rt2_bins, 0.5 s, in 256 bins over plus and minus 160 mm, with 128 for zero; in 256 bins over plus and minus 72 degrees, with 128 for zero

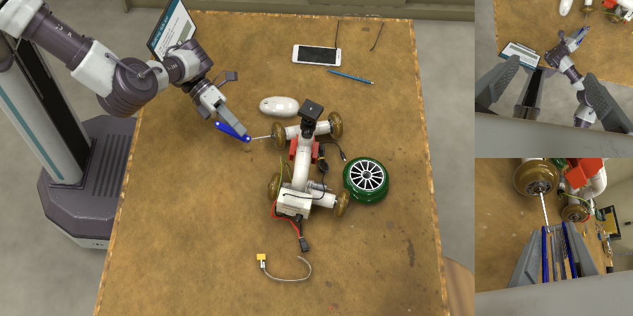R 563 -219 851, 73 -58 -37, 11 -42 90, 36. L 510 -70 1290, 0 0 -100, 0 -100 0, 104. Camera 629 -891 1896, -6 50 -86, 100 8 -2

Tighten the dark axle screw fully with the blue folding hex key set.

0 126 128 127 128 128 128 255 128 128 128 128 128 128 0
